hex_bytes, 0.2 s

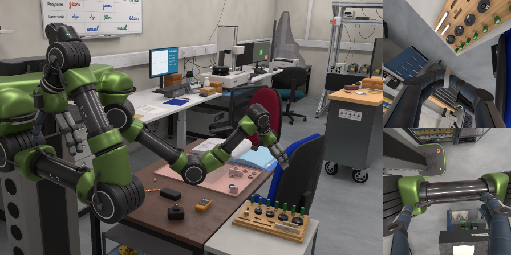R -343 325 883, 0 100 0, 88 0 -48, 126, tips 0 -75 146, 12 74 147, -12 74 147. L 396 570 1406, 57 79 -21, -11 33 94, 3, tips 0 10 144, 12 -10 146, -12 -10 146. Base. Camera 1586, 1 29 96, 100 -3 0

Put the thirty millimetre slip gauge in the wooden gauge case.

800800800800800800000800800800800800800800800800A177CB90C7B89F6A4FFFF800800800800800800800800800800800800
